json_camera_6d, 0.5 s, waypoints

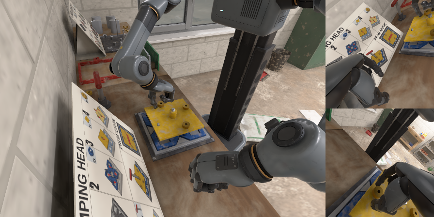R -7 -21 718, -2 75 66, 84 -35 42, 19, tips 17 22 124, 26 70 125, 6 44 75, -13 40 66. L 105 176 426, -2 75 66, 97 17 -16, 24, tips 17 -19 124, 26 -74 125, 6 -44 75, -13 -41 66. Camera 1324, 2 -75 -66
{"right": {"position": [-0.007, -0.021, 0.718], "rotation": [-0.546, -0.560, 0.623, 0.837, -0.346, 0.423], "gripper": 0.019, "thumb": [0.017, 0.022, 0.124], "index": [0.026, 0.070, 0.125], "middle": [0.006, 0.044, 0.075], "ring": [-0.013, 0.040, 0.066]}, "left": {"position": [0.105, 0.176, 0.426], "rotation": [0.235, -0.641, 0.731, 0.972, 0.171, -0.163], "gripper": 0.024, "thumb": [0.017, -0.019, 0.124], "index": [0.026, -0.074, 0.125], "middle": [0.006, -0.044, 0.075], "ring": [-0.013, -0.041, 0.066]}}

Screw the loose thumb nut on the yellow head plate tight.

{"right": {"position": [-0.004, -0.024, 0.718], "rotation": [-0.999, 0.003, -0.039, -0.031, -0.666, 0.745], "gripper": 0.018, "thumb": [0.017, 0.022, 0.124], "index": [0.025, 0.070, 0.125], "middle": [0.006, 0.044, 0.075], "ring": [-0.013, 0.040, 0.067]}, "left": {"position": [0.105, 0.175, 0.425], "rotation": [0.235, -0.641, 0.731, 0.972, 0.172, -0.163], "gripper": 0.024, "thumb": [0.017, -0.019, 0.124], "index": [0.026, -0.074, 0.125], "middle": [0.006, -0.044, 0.075], "ring": [-0.013, -0.041, 0.066]}}
